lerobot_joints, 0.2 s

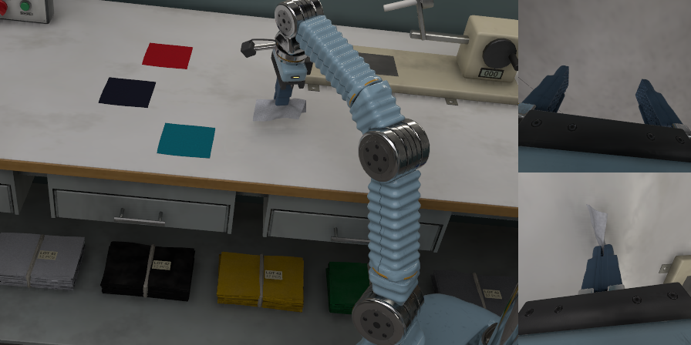R joints 76 -10 -19 63 -8 97 113, -18 -625 930, -13 -16 -98, -49 -85 20, 2. L joints -28 13 -4 59 -19 115 17, 425 202 956, 0 0 -100, 0 100 0, 94. Torso joints 251. Camera 981 214 1768, -59 -51 -63, -72 69 11
{"right_j1.pos": 75.8, "right_j2.pos": -10.5, "right_j3.pos": -19.4, "right_j4.pos": 62.9, "right_j5.pos": -7.8, "right_j6.pos": 96.9, "right_j7.pos": 112.9, "right_grip.pos": 2, "left_j1.pos": -27.6, "left_j2.pos": 12.7, "left_j3.pos": -3.9, "left_j4.pos": 59.2, "left_j5.pos": -19.3, "left_j6.pos": 115.1, "left_j7.pos": 16.5, "left_grip.pos": 100, "t1.pos": 251.0}

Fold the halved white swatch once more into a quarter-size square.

{"right_j1.pos": 76.6, "right_j2.pos": -13.3, "right_j3.pos": -14.1, "right_j4.pos": 68.7, "right_j5.pos": -15.1, "right_j6.pos": 87.6, "right_j7.pos": 122.1, "right_grip.pos": 3, "left_j1.pos": -27.6, "left_j2.pos": 12.7, "left_j3.pos": -3.9, "left_j4.pos": 59.2, "left_j5.pos": -19.3, "left_j6.pos": 115.2, "left_j7.pos": 16.5, "left_grip.pos": 100, "t1.pos": 251.0}
